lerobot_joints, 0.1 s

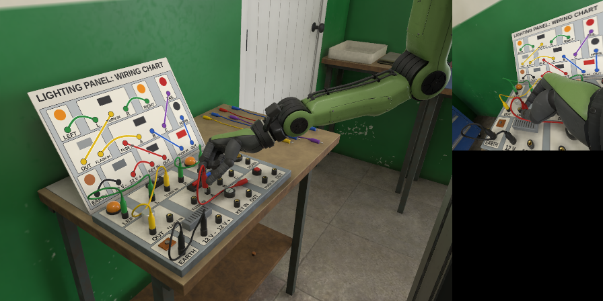R joints -13 7 93 -21 72, 484 -187 935, 57 51 -64, 66 -75 -1, 0, tips 16 38 124, 16 59 126, 7 45 63, -10 43 55. Torso joints 922. Camera 559 436 1332, -16 -87 -47, -98 18 1
{"j1.pos": -13.1, "j2.pos": 7.4, "j3.pos": 92.6, "j4.pos": -20.9, "j5.pos": 71.9, "grip.pos": 0, "thumb_x.pos": 15.9, "thumb_y.pos": 37.6, "thumb_z.pos": 124.0, "index_x.pos": 15.5, "index_y.pos": 59.3, "index_z.pos": 125.8, "middle_x.pos": 6.6, "middle_y.pos": 45.2, "middle_z.pos": 62.9, "ring_x.pos": -9.9, "ring_y.pos": 42.9, "ring_z.pos": 55.2, "t1.pos": 922.1}

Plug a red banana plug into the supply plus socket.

{"j1.pos": -14.7, "j2.pos": 5.0, "j3.pos": 92.2, "j4.pos": -18.7, "j5.pos": 69.2, "grip.pos": 0, "thumb_x.pos": 17.2, "thumb_y.pos": 52.0, "thumb_z.pos": 119.0, "index_x.pos": 17.5, "index_y.pos": 45.6, "index_z.pos": 121.0, "middle_x.pos": 6.6, "middle_y.pos": 45.2, "middle_z.pos": 63.0, "ring_x.pos": -9.9, "ring_y.pos": 42.1, "ring_z.pos": 55.7, "t1.pos": 922.1}
